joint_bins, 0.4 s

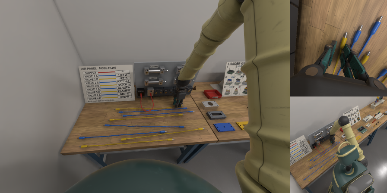R joints 139 -3 2 112 -7 -27 86, 690 -200 26, 1 -6 -100, -97 -23 1, 24. Torso joints 555. Head 6 43. Camera 132 8 609, 73 7 -68, 10 -100 0

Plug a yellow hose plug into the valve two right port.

130 126 126 130 132 129 133 54 128 128 128
